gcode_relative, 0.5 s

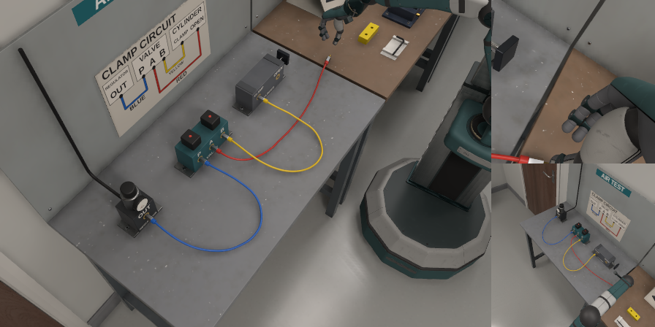R 53 -590 98, 15 10 -98, -24 -96 -13, 27, tips 15 25 125, 21 68 126, 4 68 125. Base. Camera 1239 -179 1238, -45 -29 -85, -53 85 -1

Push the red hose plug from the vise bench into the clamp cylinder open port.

G91 G1 X-0.2 Y4.8 Z-20.9 A-3.5 B10.5 C15.0 S27.5
